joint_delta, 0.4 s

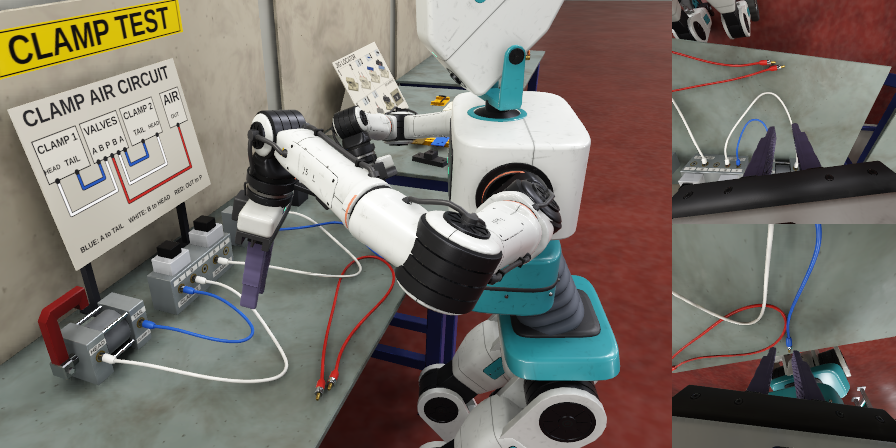R joints 66 44 -61 125 107 -97 -59, 268 -100 73, -34 28 -90, -63 -77 0, 30. L joints 132 67 -110 114 102 -91 45, 438 320 192, 24 0 -97, 0 100 0, 30. Torso joints 269. Base. Camera 177 1015 677, 16 -87 -46, -99 -16 -4

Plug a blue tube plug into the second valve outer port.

R480465472503481481424500 L500501500500500500499500
